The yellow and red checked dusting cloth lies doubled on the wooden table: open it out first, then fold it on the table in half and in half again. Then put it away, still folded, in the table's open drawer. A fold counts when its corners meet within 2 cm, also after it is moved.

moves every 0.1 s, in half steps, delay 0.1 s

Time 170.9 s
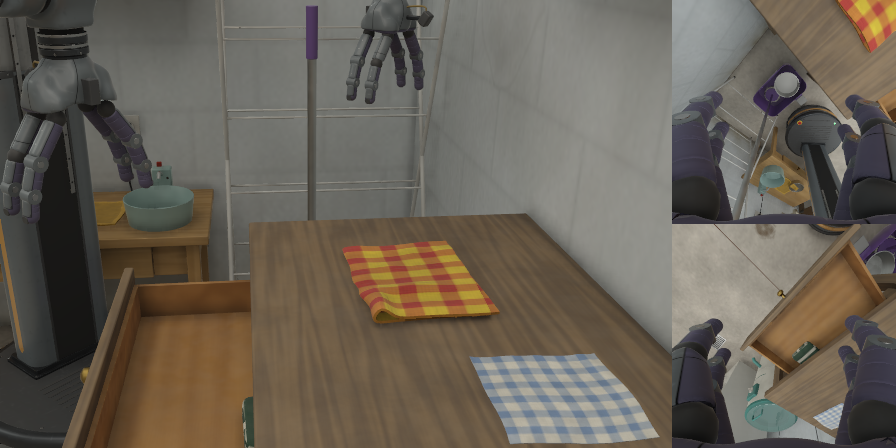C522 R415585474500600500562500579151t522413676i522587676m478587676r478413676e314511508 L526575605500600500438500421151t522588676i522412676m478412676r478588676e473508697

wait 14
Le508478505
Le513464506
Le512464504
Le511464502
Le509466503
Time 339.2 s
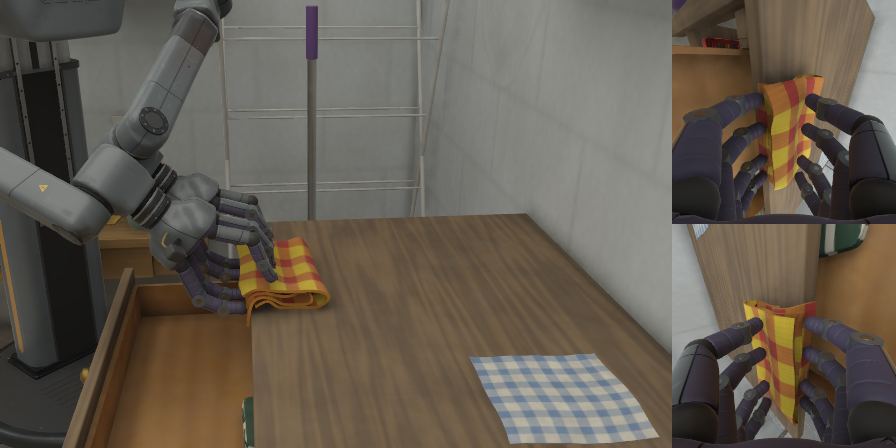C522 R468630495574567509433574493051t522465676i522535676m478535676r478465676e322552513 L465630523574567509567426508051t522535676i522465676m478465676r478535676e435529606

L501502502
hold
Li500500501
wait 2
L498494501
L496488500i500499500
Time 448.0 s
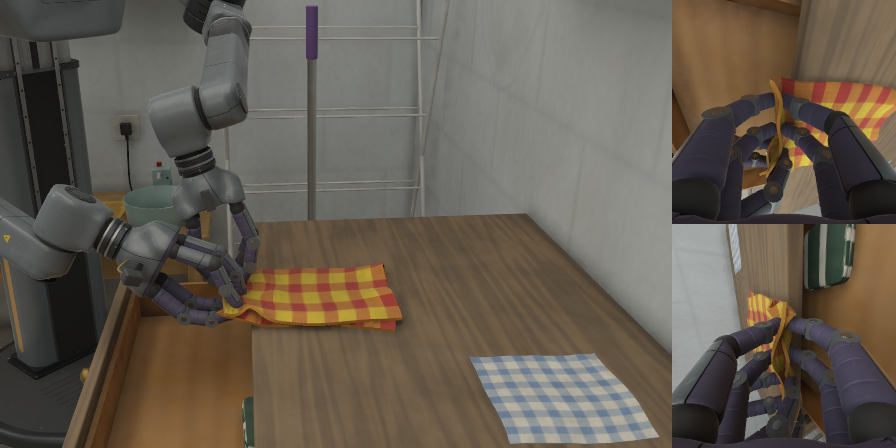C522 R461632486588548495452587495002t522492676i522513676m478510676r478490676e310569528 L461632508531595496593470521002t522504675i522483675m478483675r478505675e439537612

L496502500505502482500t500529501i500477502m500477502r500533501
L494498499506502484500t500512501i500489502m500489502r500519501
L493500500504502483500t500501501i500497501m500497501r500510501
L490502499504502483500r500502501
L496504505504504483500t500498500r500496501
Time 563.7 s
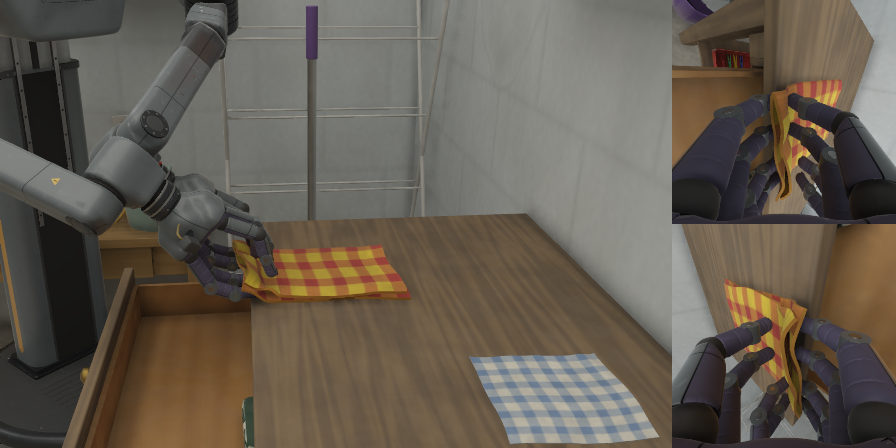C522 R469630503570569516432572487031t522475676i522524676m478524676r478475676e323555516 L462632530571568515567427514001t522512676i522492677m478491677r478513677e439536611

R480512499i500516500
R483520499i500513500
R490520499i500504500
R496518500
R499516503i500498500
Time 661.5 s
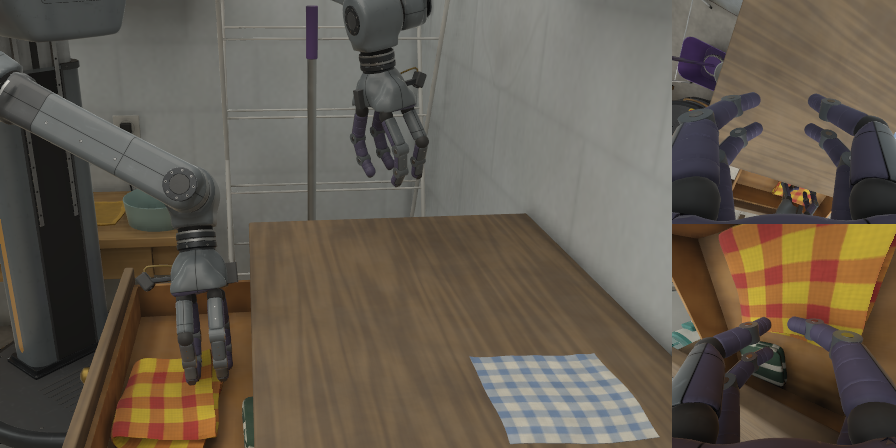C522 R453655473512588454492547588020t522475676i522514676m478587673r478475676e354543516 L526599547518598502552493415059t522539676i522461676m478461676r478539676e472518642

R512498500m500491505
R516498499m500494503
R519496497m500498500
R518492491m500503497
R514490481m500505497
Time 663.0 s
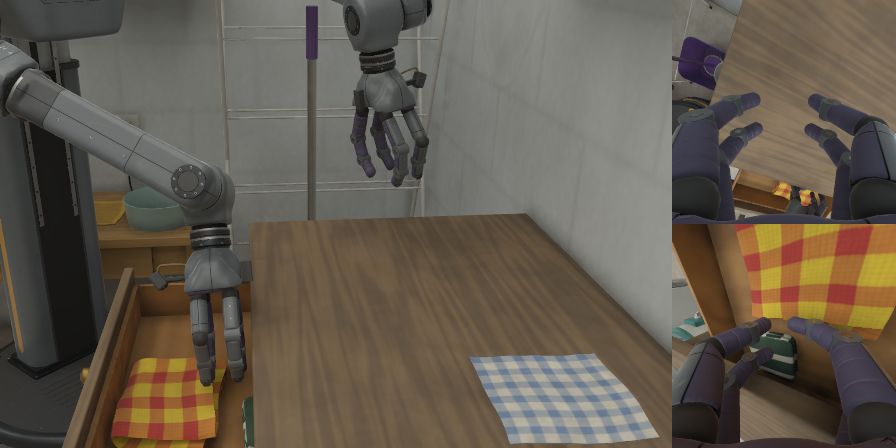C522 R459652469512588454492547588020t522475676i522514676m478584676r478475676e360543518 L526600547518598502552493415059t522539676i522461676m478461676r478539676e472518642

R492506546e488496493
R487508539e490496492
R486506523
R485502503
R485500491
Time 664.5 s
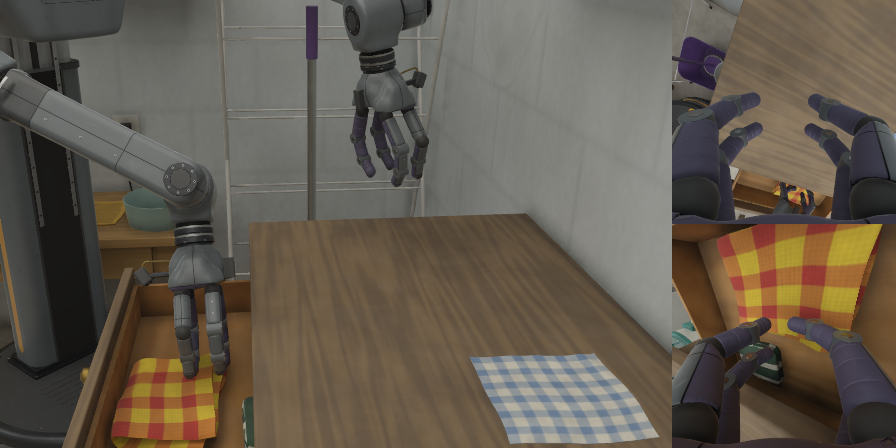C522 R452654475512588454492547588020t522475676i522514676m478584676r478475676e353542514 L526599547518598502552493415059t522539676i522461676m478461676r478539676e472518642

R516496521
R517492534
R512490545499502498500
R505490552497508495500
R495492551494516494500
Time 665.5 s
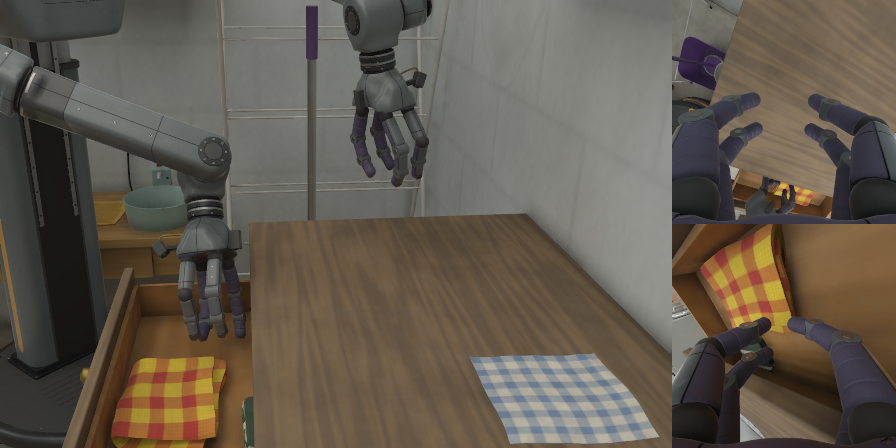C522 R451651497511582444517554582020t522475676i522514676m478584676r478475676e353543515 L526600547518598502552493415059t522539676i522461676m478461676r478539676e472518642

R469500537487526484500
R470502531489524486500
R476502525490520488500e502508506
R487500513
hold
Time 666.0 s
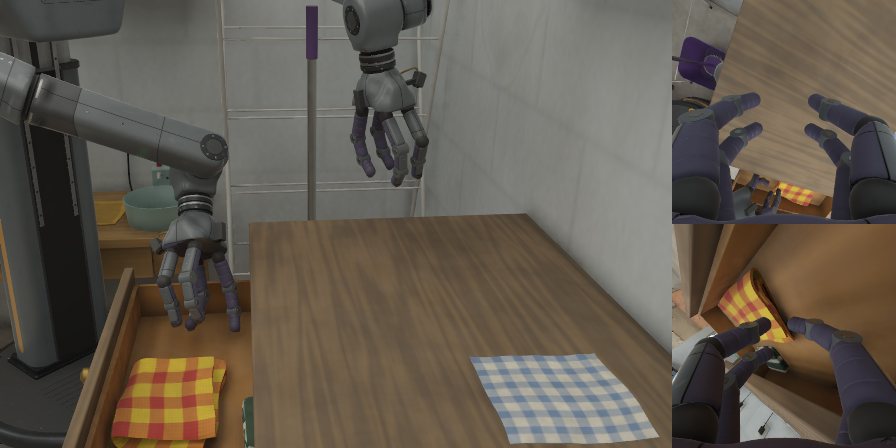C522 R443651505508574434542558570020t522475676i522514676m478584676r478475676e352547517 L526599547518598502552493415059t522539676i522461676m478461676r478539676e472518642

R500500500500500500500
hold
R502500499501498502500
R508500490505490508500
R519498481510480515500
R522498471513476516500
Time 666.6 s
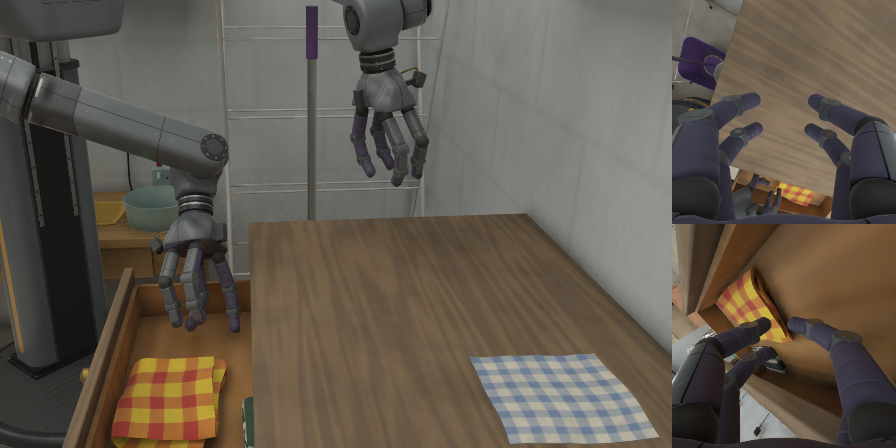C522 R444651504508576436535558573020t522475676i522514676m478584676r478475676e352546517 L526599548518598502552493415059t522539676i522461676m478461676r478539676e472518642

R523498469513474516500
R523498466513474516500
R526498462511474514500
R524500456512474511500
R523502452512474511500
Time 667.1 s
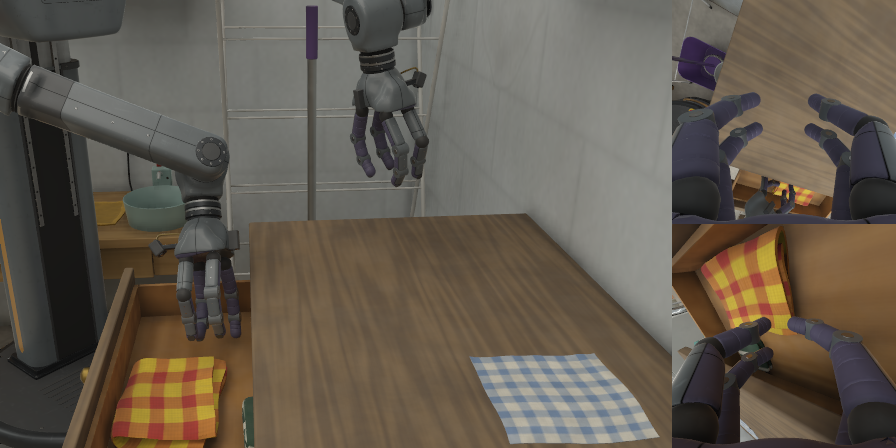C522 R451651495511584447507552585020t522475676i522514676m478584676r478475676e353543515 L526599547518598502552493415059t522539676i522461676m478461676r478539676e472518642

R524502444508480509500
R524504444506486506500
R519504448504492502500
R513504451500496500500
R511504457
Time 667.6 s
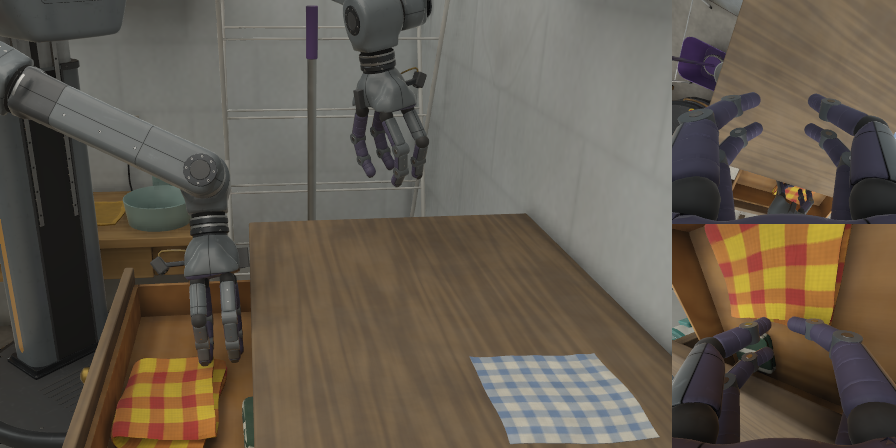C522 R457653480512588455492546588020t522475676i522514676m478584676r478475676e356542516 L526600547518598502552493415059t522539676i522461676m478461676r478539676e472518642

R504504466
R501502483
hold
hold
R500500500
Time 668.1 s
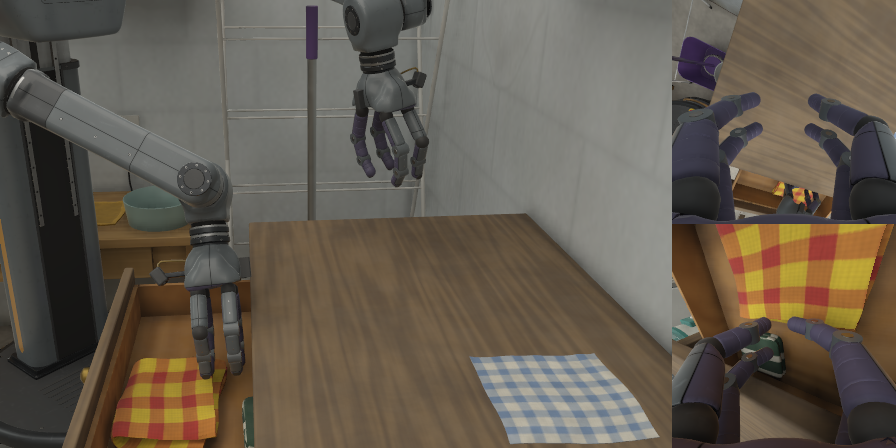C522 R458653474512588454492547588020t522475676i522514676m478584676r478475676e359543517 L526599547518598502552493415059t522539676i522461676m478461676r478539676e472518642

hold
hold
R494500499
R489498498
R485498495
R485500495
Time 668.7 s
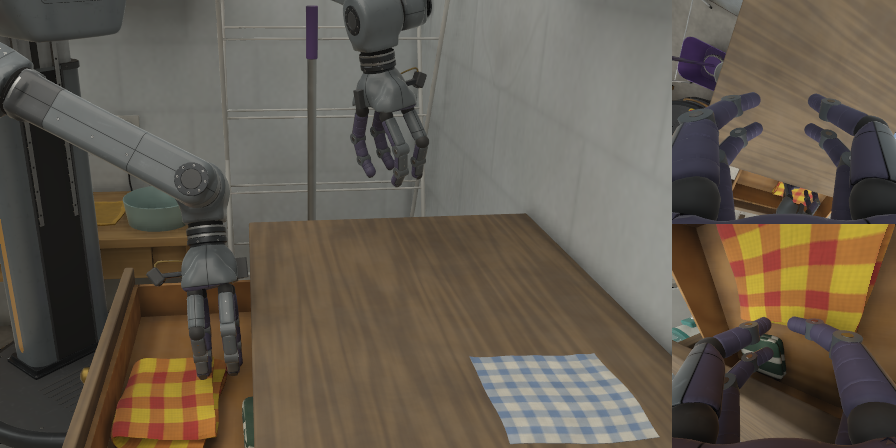C522 R457653474512588454492547588020t522475676i522514676m478584676r478475676e357542517 L526600547518598502552493415059t522539676i522461676m478461676r478539676e472518642

R485500495
R488500496
R487500494
R488500496
R492500498
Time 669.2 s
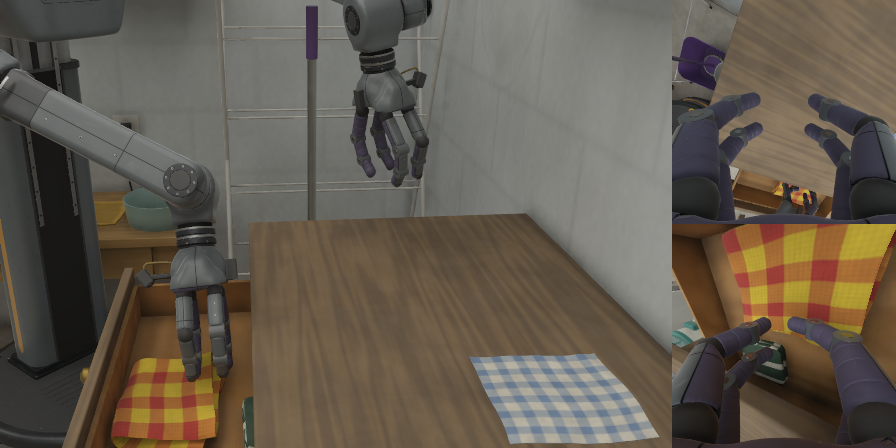C522 R453653473512588454492547588020t522475676i522514676m478584676r478475676e354542515 L526600547518598502552493415059t522539676i522461676m478461676r478539676e472518642

hold
hold
hold
R515498505
R529496512
R526494533
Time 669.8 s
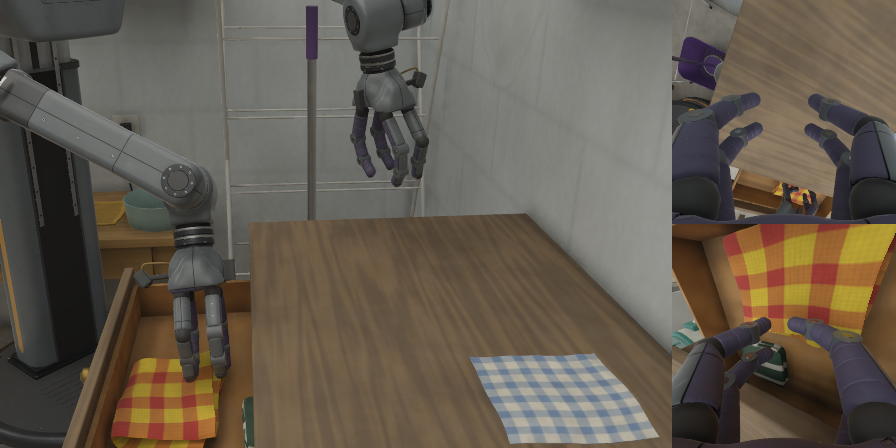C522 R453653473512588454492547588020t522475676i522514676m478584676r478475676e354542515 L526599547518598502552493415059t522539676i522461676m478461676r478539676e472518642

R513494549
R496492560499502498500
R485492562498508497500
R478496562494514494500e491494494
R474498560492522491500
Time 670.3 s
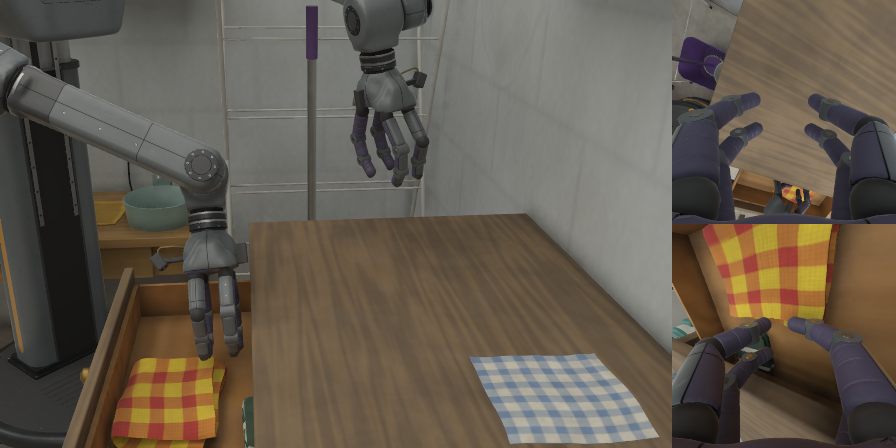C522 R456652486513587453495548588020t522475676i522514676m478584676r478475676e354542515 L526599547518598502552493415059t522539676i522461676m478461676r478539676e472518642

R474500555490528488500
R473502551489530486500
R472500542487530484500
R472500537487528484500
R471500533486528483500
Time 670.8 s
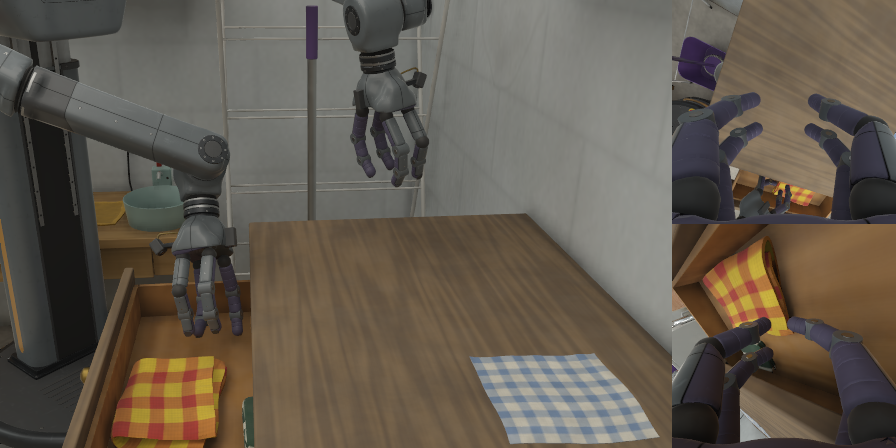C522 R448651500510581442523555580020t522475676i522514676m478584676r478475676e353544515 L526600547518598502552493415059t522539676i522461676m478461676r478539676e472518642

R475500528487526484500
R485502517492516491500
hold
R500500500500500500500
hold
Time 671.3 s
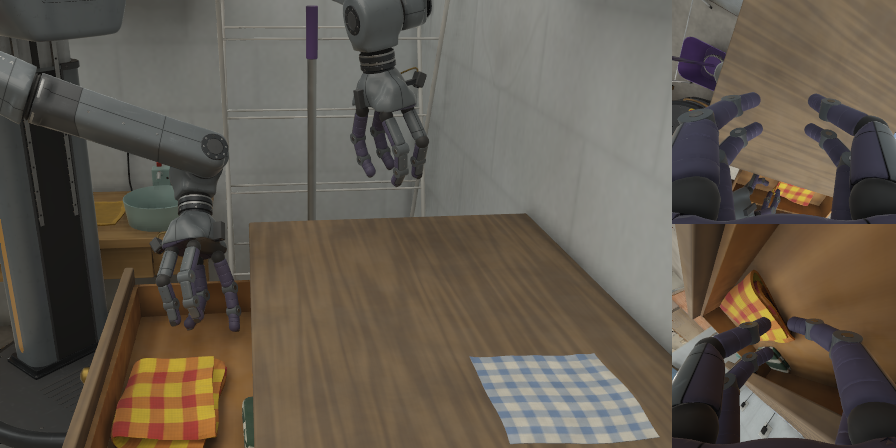C522 R443651505508574434542558570020t522475676i522514676m478584676r478475676e352547517 L526600547518598502552493415059t522539676i522461676m478461676r478539676e472518642

R499500498501498502500
R505500492504490507500
R511500484509480513500
R514500477513476516500
R513500475513476516500
R510500475513474516500
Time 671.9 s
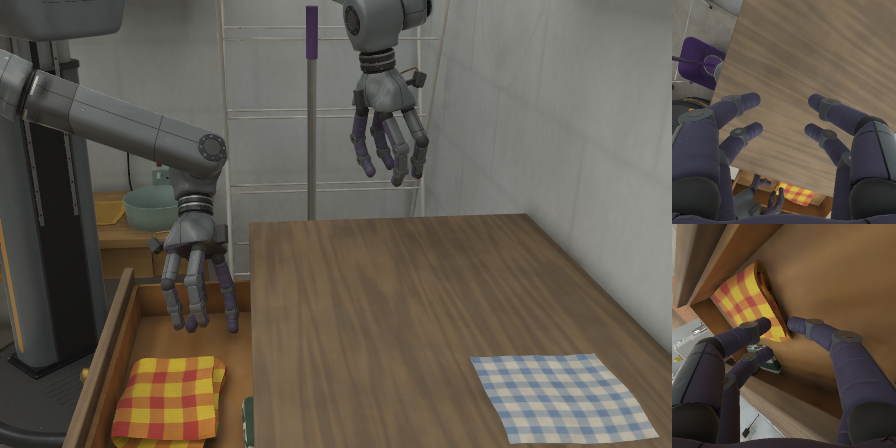C522 R445652502509579439528557578020t522475676i522514676m478584676r478475676e351545515 L526599547518598502552493415059t522539676i522461676m478461676r478539676e472518642

R509498470511474514500
R508498464511474514500
R506500458510474512500
R504500450508478509500
R500500445507484507500
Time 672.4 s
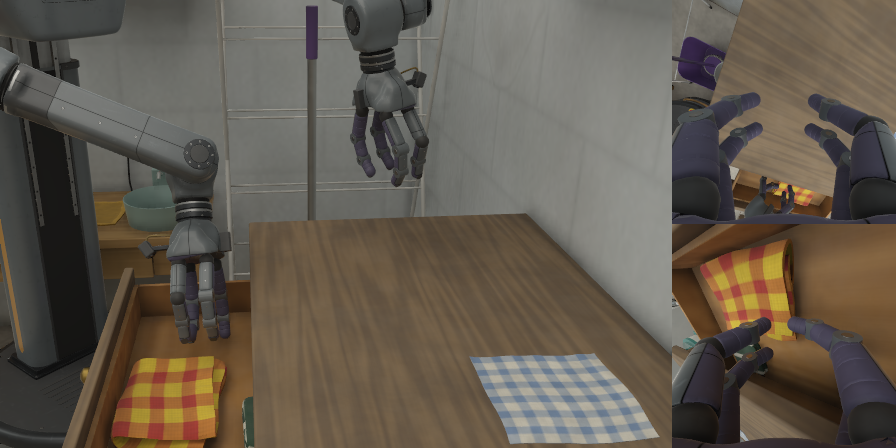C522 R448652494511586450500550587020t522475676i522514676m478584676r478475676e349541513 L526599547518598502552493415059t522539676i522461676m478461676r478539676e472518642

R494500447
R490500452
R489500462
R492498472
R495498484
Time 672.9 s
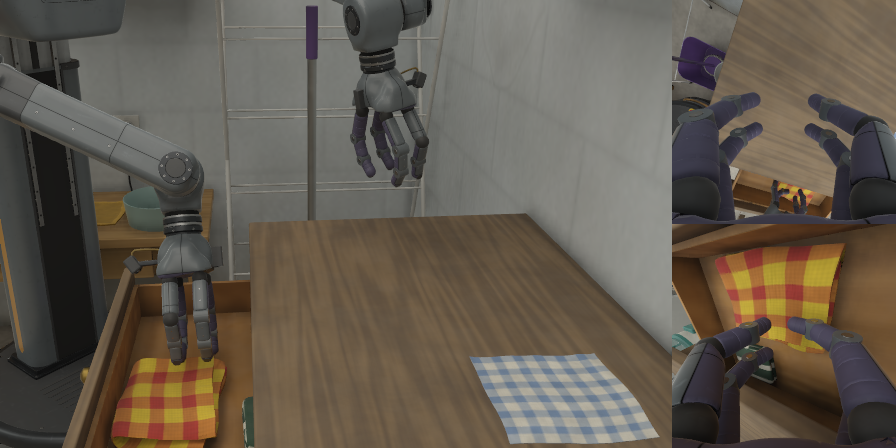C522 R446652480512588454492547588020t522475676i522514676m478584676r478475676e347540511 L526599547518598502552493415059t522539676i522461676m478461676r478539676e472518642

hold
hold
hold
hold
R502500496
R503500491
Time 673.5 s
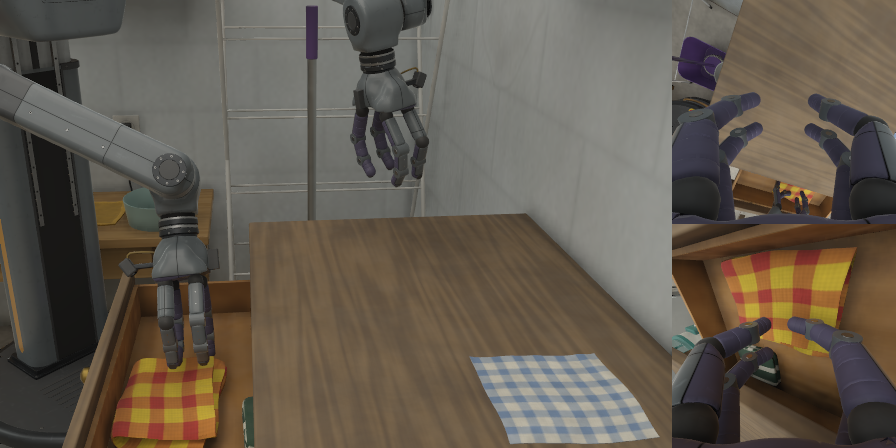C522 R446652478512588454492547588020t522475676i522514676m478584676r478475676e346540511 L526599547518598502552493415059t522539676i522461676m478461676r478539676e472518642

R504500488
R504500488
R504500488
R505500490
R505500490
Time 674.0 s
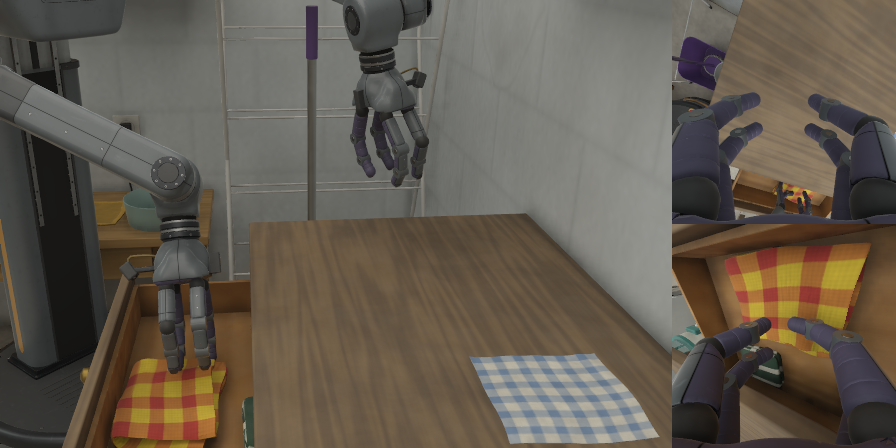C522 R447652475512588454492547588020t522475676i522514676m478584676r478475676e347540511 L526599547518598502552493415059t522539676i522461676m478461676r478539676e472518642

R504500488
Re506494498
hold
hold
hold
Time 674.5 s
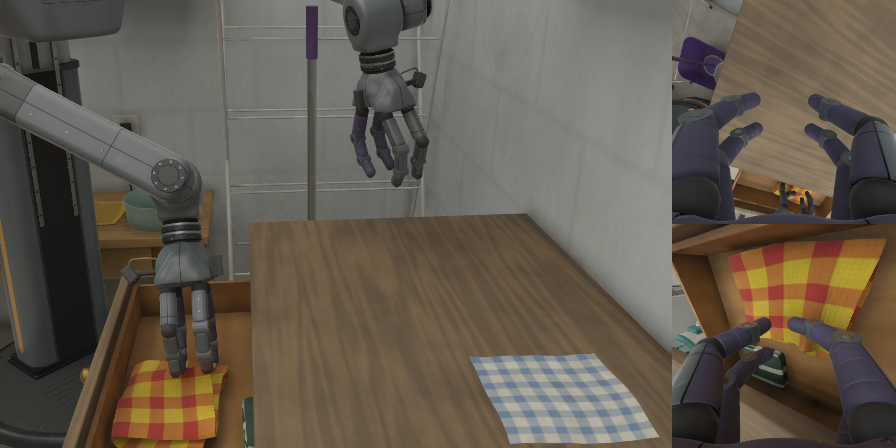C522 R448652473512588454492547588020t522475676i522514676m478584676r478475676e349539511 L526600547518598502552493415059t522539676i522461676m478461676r478539676e472518642

R498498516
R497498533
R500498548
R505498556
R507498562
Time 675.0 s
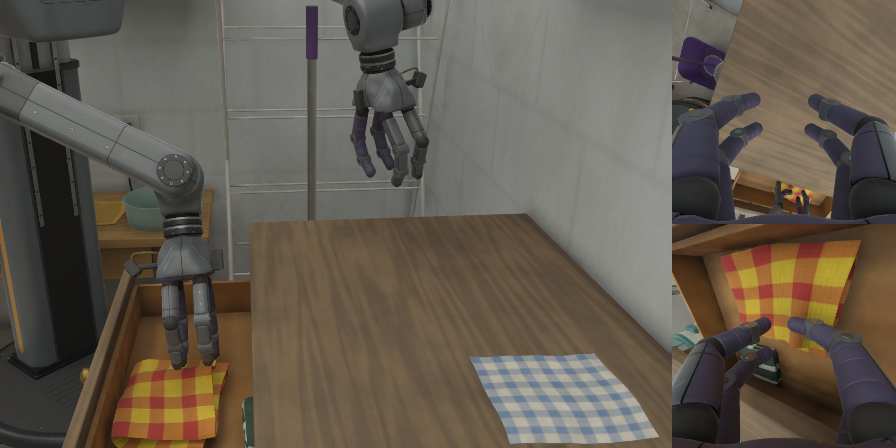C522 R447652479512588454492547588020t522475676i522514676m478584676r478475676e348539511 L526599547518598502552493415059t522539676i522461676m478461676r478539676e472518642

R503500564499504498500
R497500562496514493500
R492500558491524489500
R490500547489528486500
R491500537487528484500
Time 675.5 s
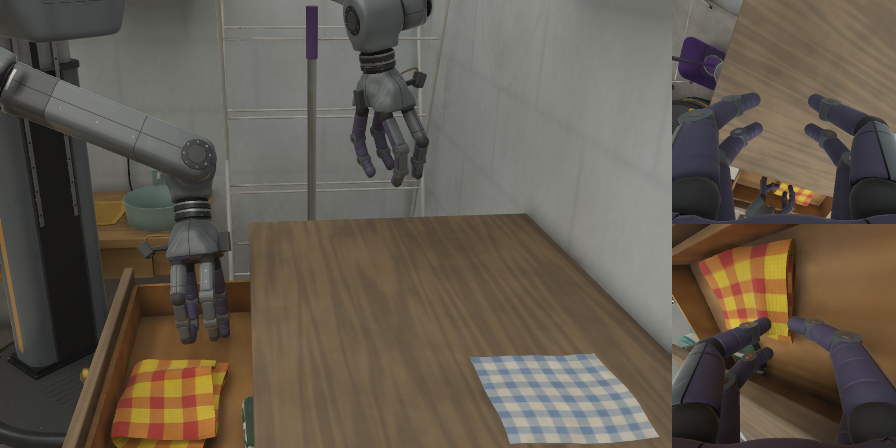C522 R448652495512586451500549587020t522475676i522514676m478584676r478475676e350541513 L526600547518598502552493415059t522539676i522461676m478461676r478539676e472518642

R488500529487530484500
R487500528487530484500
R486500523486528483500
R487500520486524483500
R490500511492516491500
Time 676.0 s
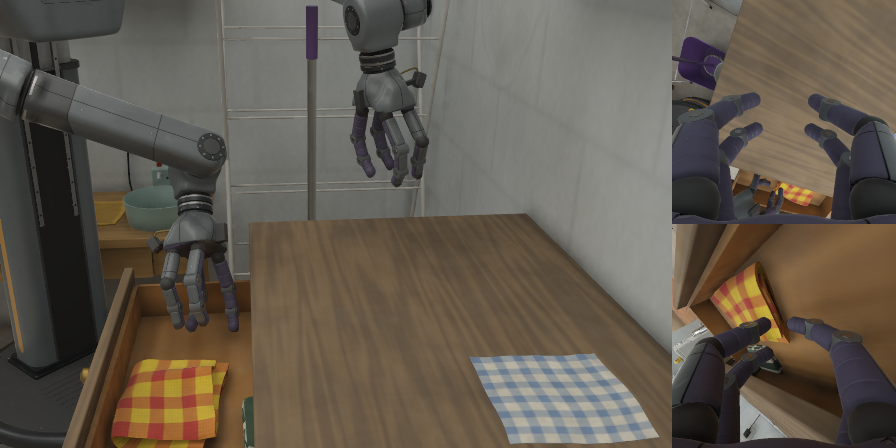C522 R444651504509577437535557575020t522475676i522514676m478584676r478475676e351546516 L526600547518598502552493415059t522539676i522461676m478461676r478539676e472518642

hold
R500500500500500500500
hold
R502500496498498501500
R512496485498488508500
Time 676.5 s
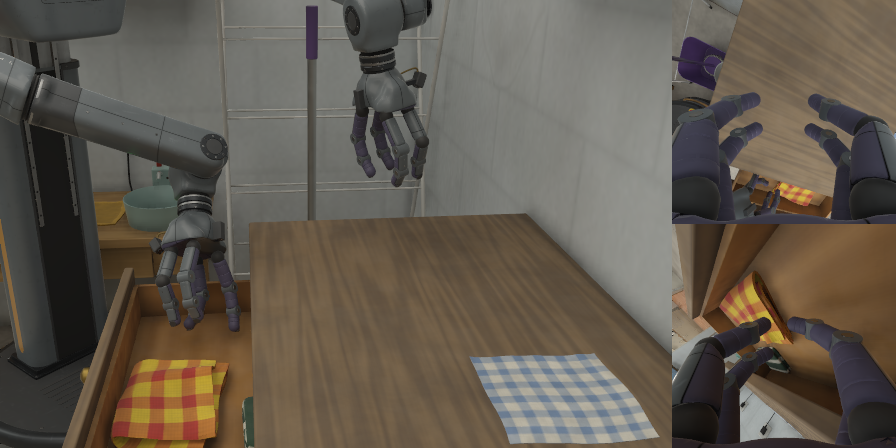C522 R443651505508574434542558570020t522475676i522514676m478584676r478475676e352547517 L526600547518598502552493415059t522539676i522461676m478461676r478539676e472518642

R523492473498478516500e516478495
R527492461498474518500e525468494
R528494455499474517500e525466494
R528494451498478516500e519474497
R526494448498482511500e513486499
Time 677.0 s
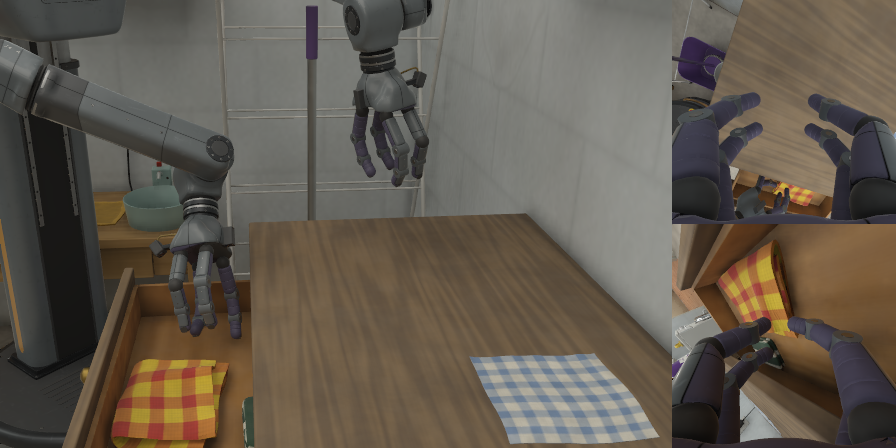C522 R449650497511574434521563575020t522475676i522514676m478584676r478475676e357541516 L526599547518598502552493415059t522539676i522461676m478461676r478539676e472518642

R523498447500488507500
R520500446500494504500
R516502447
R510506449499498498500
R505508456
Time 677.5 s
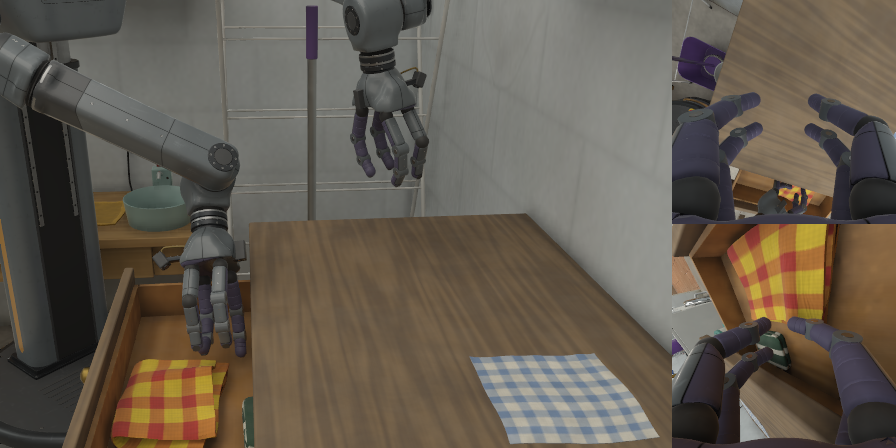C522 R455650483512575434509565575020t522475676i522514676m478584676r478475676e360540517 L526599547518598502552493415059t522539676i522461676m478461676r478539676e472518642

R501506468
R502502484
R500500496500500500500
hold
hold
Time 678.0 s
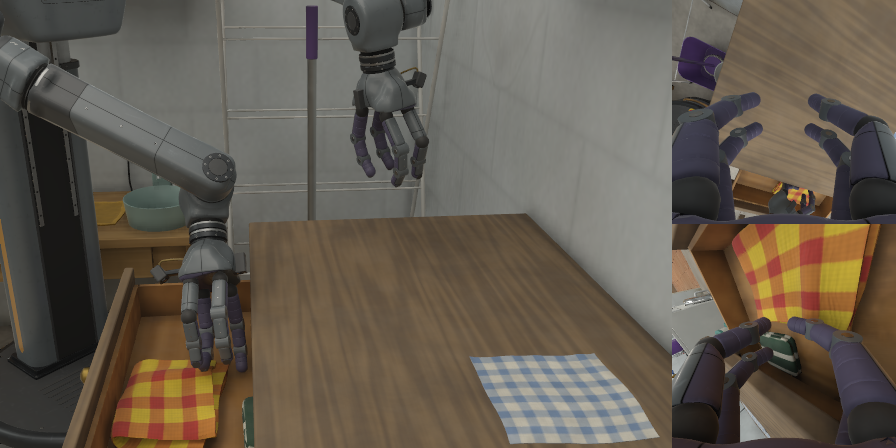C522 R456651475512574434509565575020t522475676i522514676m478584676r478475676e361540517 L526599547518598502552493415059t522539676i522461676m478461676r478539676e472518642

R494500499
R487500499
R486500500
R487500499
R487500499
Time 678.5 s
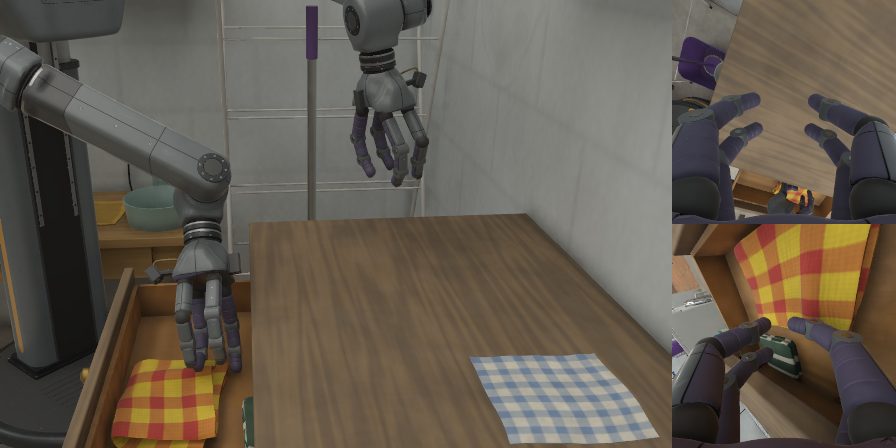C522 R453651475513574434509565575020t522475676i522514676m478584676r478475676e359540516 L526599547518598502552493415059t522539676i522461676m478461676r478539676e472518642

R487500499
R487500499
R487500499
R490500499
hold
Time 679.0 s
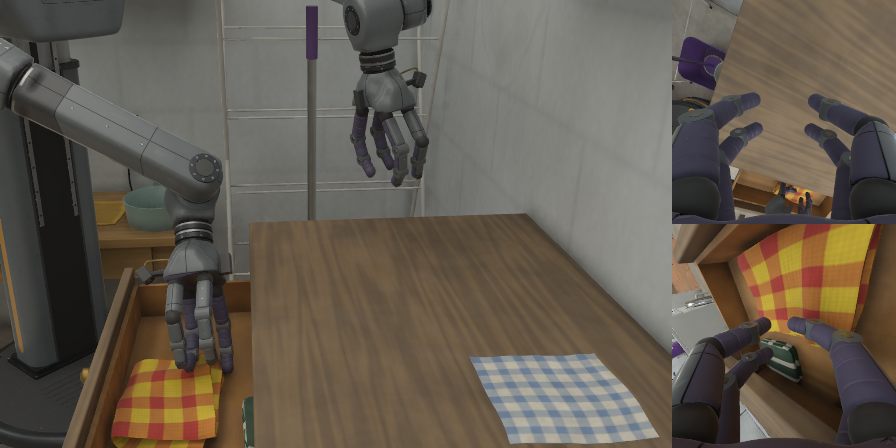C522 R450651475513574434509565575020t522475676i522514676m478584676r478475676e356539514 L526599547518598502552493415059t522539676i522461676m478461676r478539676e472518642

R500500500
hold
R503500501m500500499
R514498503
R528496510
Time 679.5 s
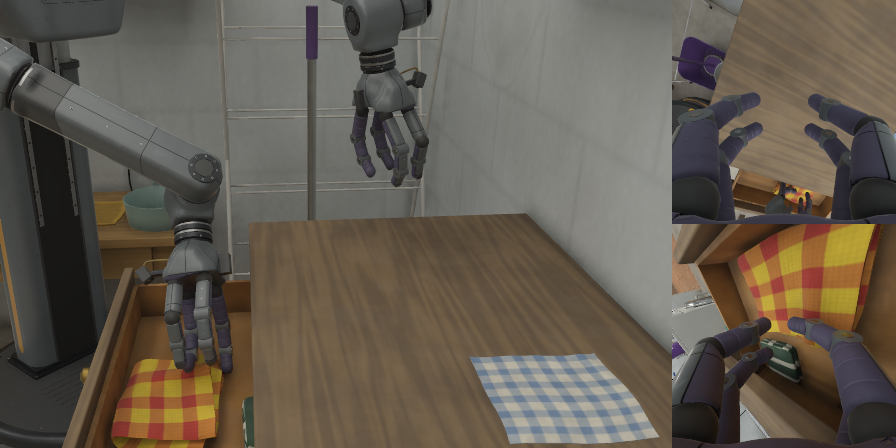C522 R450651475512574434509565575020t522475676i522514676m478583676r478475676e356539514 L526599547518598502552493415059t522539676i522461676m478461676r478539676e472518642

R525494531
R514492551m500500501
R499492560
R486494564501502497500
R476498563501510494500e496498498
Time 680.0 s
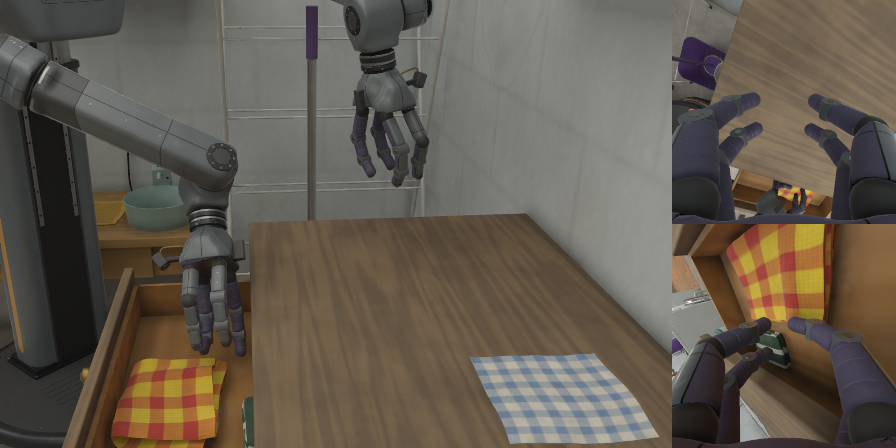C522 R454649486513574434509565575020t522475676i522514676m478584676r478475676e359540516 L526600548518598502552493415059t522539676i522461676m478461676r478539676e472518642

R474502560502516492500
R473504558503522486500
R469506551502528482500
R468508542502530482500
R471508533502526484500
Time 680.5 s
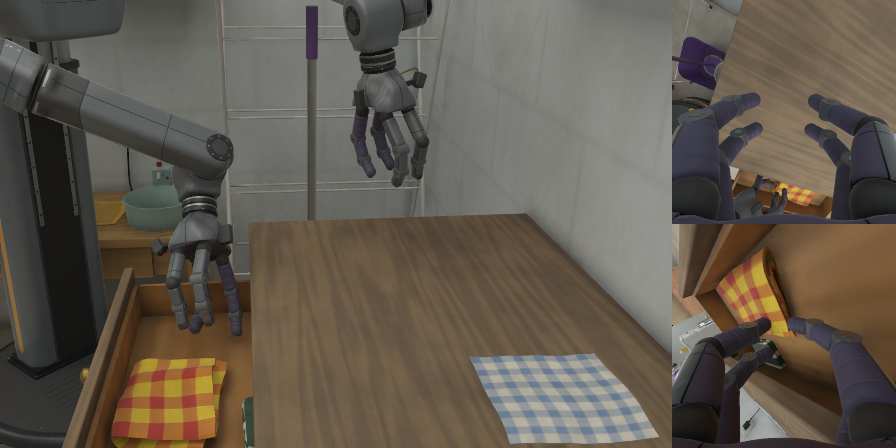C522 R446650502510574434532561573020t522475676i522514676m478584676r478475676e356542516 L526600548518598502552493415059t522539676i522461676m478461676r478539676e472518642

R481506519501514490500
R497500507501504497500
R500500500
hold
R500500500500500500500
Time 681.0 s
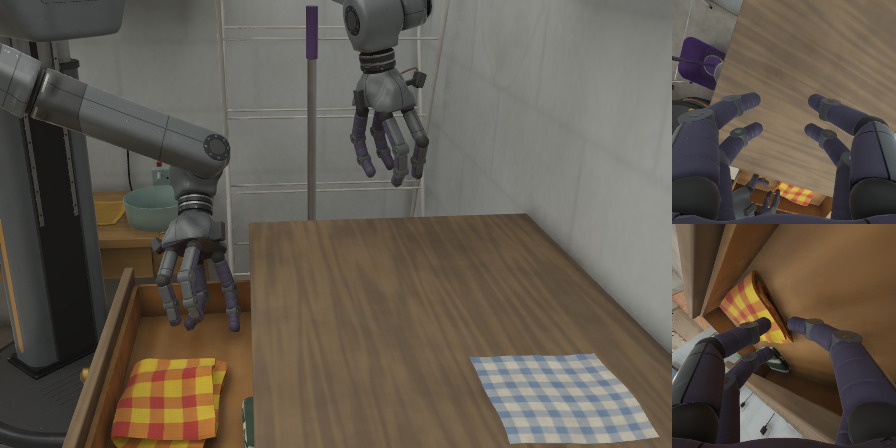C522 R443651505508574434542558570020t522475676i522514676m478584676r478475676e355544516 L526600547518598502552493415059t522539676i522461676m478461676r478539676e472518642

R500500500
R503492493500494504500
R509478480499482513500
R514466467496474517500
R517462463498472518500
R517462456498474518500
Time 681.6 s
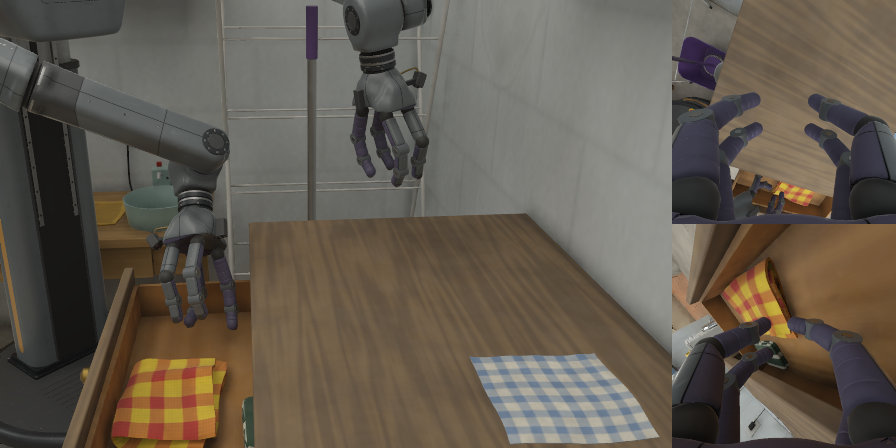C522 R445647501510574434529562573020t522475676i522514676m478584676r478475676e354540514 L526599547518598502552493415059t522539676i522461676m478461676r478539676e472518642

R520462442498478516500
R522466427499484510500
R525470417e501476490
R521474410e506482494
R518478410
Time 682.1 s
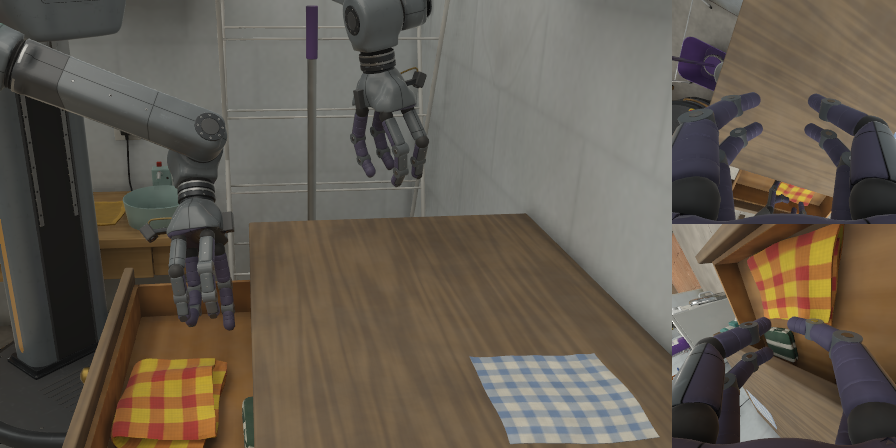C522 R451638484512575434508565576020t522475676i522514676m478584676r478475676e353533510 L526599547518598502552493415059t522539676i522461676m478461676r478539676e472518642

R514482408
R511484407
R509486406
R505490409
R505492416
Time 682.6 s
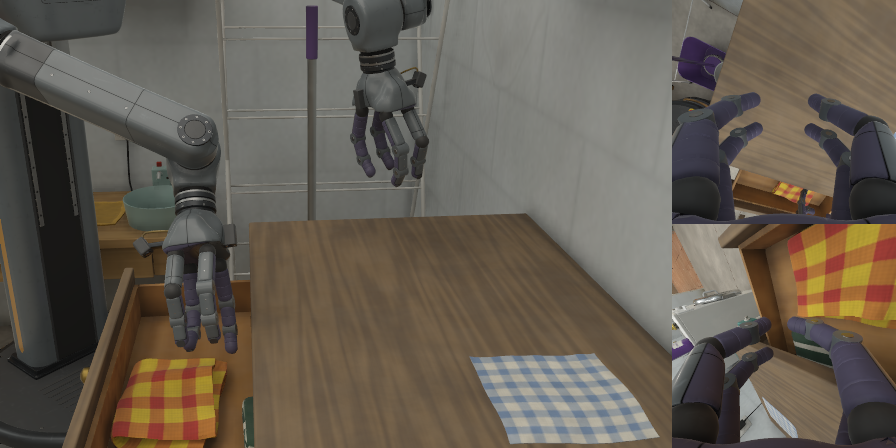C522 R455633458512575435508565576020t522475676i522514676m478584676r478475676e354531510 L526599547518598502552493415059t522539676i522461676m478461676r478539676e472518642

R504496426
R502498437
R501498450
R499500469
R499500487
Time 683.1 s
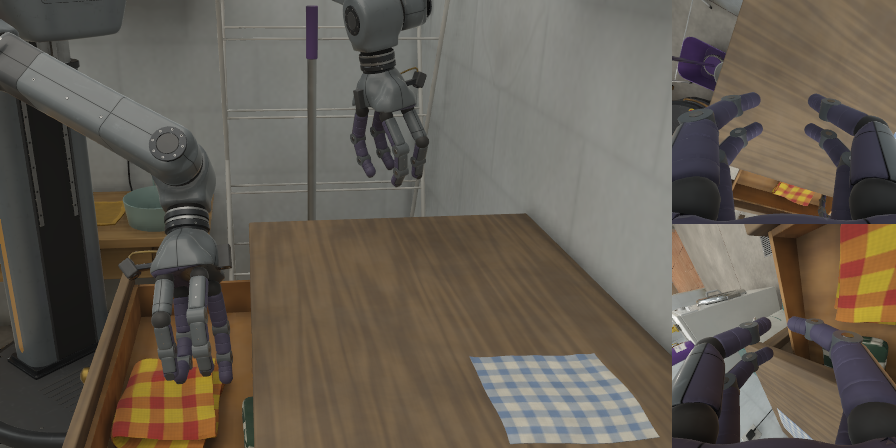C522 R455632438512575435509565576020t522475676i522514676m478584676r478475676e359532513 L526599547518598502552493415059t522539676i522461676m478461676r478539676e472518642

hold
hold
hold
R505518497
R507536493
R508544495
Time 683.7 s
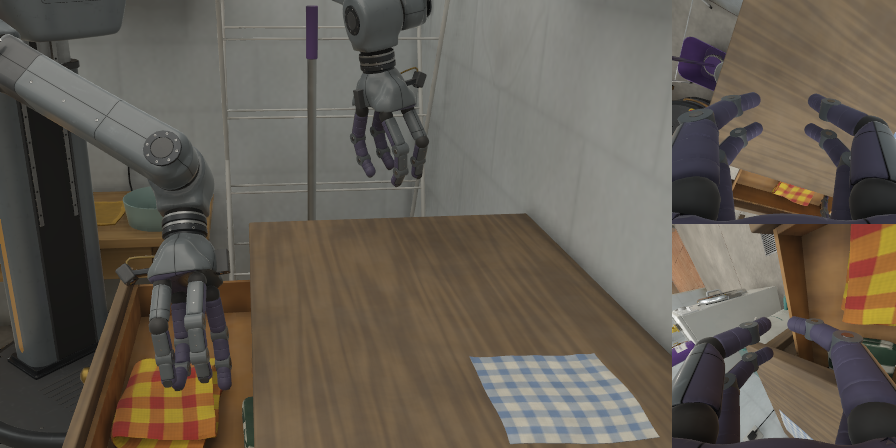C522 R456633436512575435509565576020t522475676i522514676m478583676r478475676e361533514 L526599547518598502552493415059t522539676i522461676m478461676r478539676e472518642

R508544495
R505544497
R502540499
R501534497
R499526498
